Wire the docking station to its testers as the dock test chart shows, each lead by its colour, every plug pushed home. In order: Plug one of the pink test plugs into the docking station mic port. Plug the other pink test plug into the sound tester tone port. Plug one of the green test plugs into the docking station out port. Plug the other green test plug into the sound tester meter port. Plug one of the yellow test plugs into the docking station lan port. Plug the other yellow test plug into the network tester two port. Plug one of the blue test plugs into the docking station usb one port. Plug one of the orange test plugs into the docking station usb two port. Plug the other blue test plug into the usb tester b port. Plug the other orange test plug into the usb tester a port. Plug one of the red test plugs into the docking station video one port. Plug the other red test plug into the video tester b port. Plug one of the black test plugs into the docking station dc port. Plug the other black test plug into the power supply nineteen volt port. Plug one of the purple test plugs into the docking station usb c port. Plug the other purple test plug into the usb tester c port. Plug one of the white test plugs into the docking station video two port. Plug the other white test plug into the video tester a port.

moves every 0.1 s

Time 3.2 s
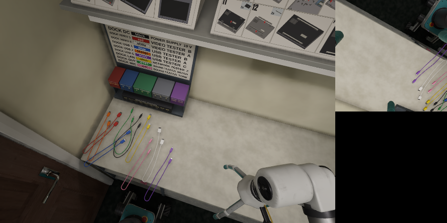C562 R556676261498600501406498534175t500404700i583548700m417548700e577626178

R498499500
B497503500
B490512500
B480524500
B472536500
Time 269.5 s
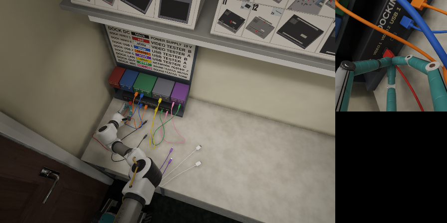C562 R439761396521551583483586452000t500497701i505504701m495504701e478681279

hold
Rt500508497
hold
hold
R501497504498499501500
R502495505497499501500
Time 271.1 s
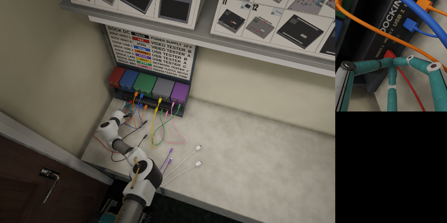C562 R439761399519555582483584448000t500498700i504507701m495506701e479681279

R506498512
R507498512m510491496
R507498512
hold
hold
R504499508501501499500t500503498i492490497m508491497
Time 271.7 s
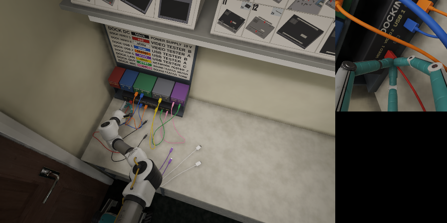C562 R440760399519555582482583448000t500499700i504508700m495507701e479681279

R501500504t500494499i500495498m500496498
R499501500t500484500i510500499m491501499
R498500496t500482500i513503499m488504499
R497497492i514504500m486505500
R496493489i508503500m494503500
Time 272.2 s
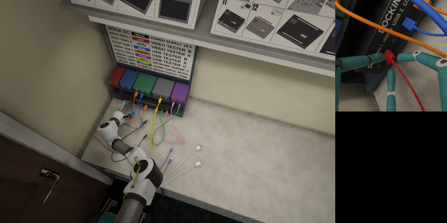C562 R439761398520554582483584448028t500480699i518510699m482510699e479682278

R495487489i502501500
R494485490
R494488493
hold
R498497498
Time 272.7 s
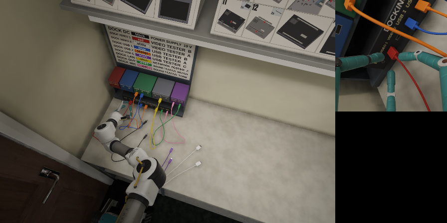C562 R438757395520554582483584449029t500479699i518510699m482511699e482679278

hold
hold
R487494495499501499500t500502500i499500500m502499500
R474488490497502499500t500504500i497498500m504498500
R460482482495503498500
R455480474494504498500i497498500e476488512
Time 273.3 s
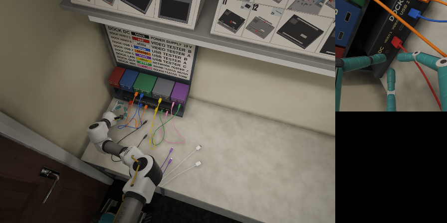C562 R429753391522557579482582446022t500483699i516509699m485509699e479677280

R459482462495505499500t500505499i494497499m507496498e484489508
R466486451495506500500t500501500i499500500m500499500
R475489443496506501500t500504499i496498499m505497499
R479491441496506501500t500498501i502501501m497502501
R483493440496506501500
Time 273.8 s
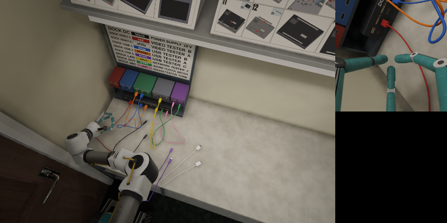C562 R417748368528562573477578442016t500486699i513507699m488507699e475675282

R485494439496506501500t500497501e500505499
R492498438496510501500
R500503438496514502500
R508508440496518502500
R513512443496521502500
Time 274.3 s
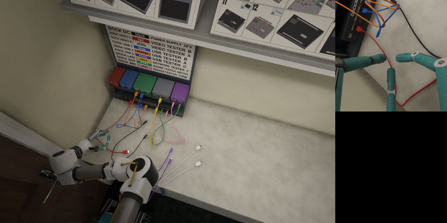C562 R416749341538567564464574443020t500484700i514508699m486508699e476680280

R516514447497522501500
R517515452497521501500e497522491
R515513460498517501500e499513494
R513509468498514501500e499497501
R508505480e498492504
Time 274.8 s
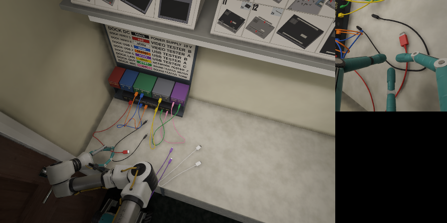C562 R424755322551570550448571452020t500484700i514508699m486508699e475689277

R503501491
hold
hold
hold
R504508502501506498500e494502501
R510517504502512496500e488502503
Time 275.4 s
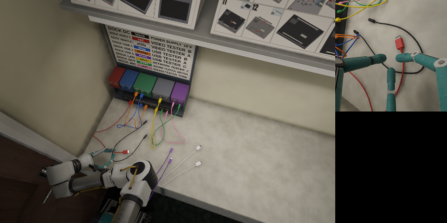C562 R425756320553570548447571454020t500484700i514508699m486508699e474687278

R515524506503516495500e483502504
R515525507504517495500e482503503
R514523507503515495500e482500504
R511521507503513496500e482498505
R508517506502508497500e487497504
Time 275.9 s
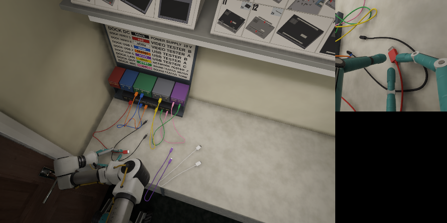C562 R432766323568564537444577470020t500484700i514508699m486508699e466688280

R505513505501505499500
R502510504
R500508503
hold
hold
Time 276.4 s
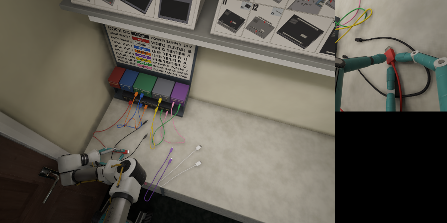C562 R434770324570563534443578473018t500484700i515506699m487507699e463688280

hold
R499502501t500503500i497501501m501501501
R498502502t500505500i495500501m503500501
R498502502t500505500m503500501
R498502501t500505500i498502500m503499501
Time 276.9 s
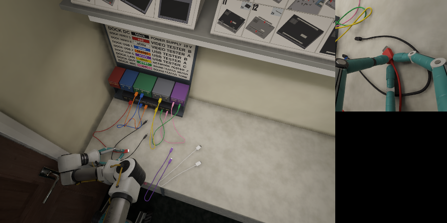C562 R434771325570563534443578473010t500489700i512503700m490504699e463688280

R499502500500499500500t500505500m504499501
Rt500505500m504499501
Rt500502500m505499500
Rt500500499m506499499
Rm506498499
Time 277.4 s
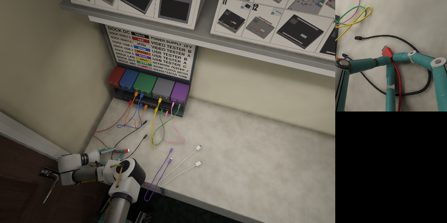C562 R434771325570563535444578473005t500492700i512503699m495502700e463688280

R499500499m506498500
R499498500
R498496500t500501500i497503500m503499499
R498492500t500505498i492499498m507496496
R499489499m507496496
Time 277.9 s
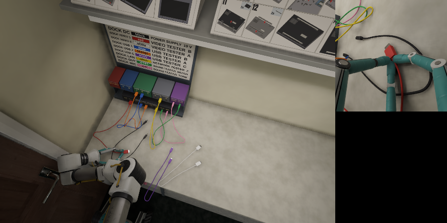C562 R433770325570563535444578473001t500492699i509504699m497502700e463688280

R500486498i494498498e503490504
R500485498t500504499e502487505
Re501489504
R499494499
hold
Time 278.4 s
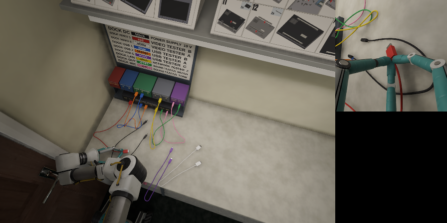C562 R434766325570563535443578473000t500493699i509504699m497502700e464684282

hold
hold
R501500499500493500500
R503501497500487500500
R505502496500482500500
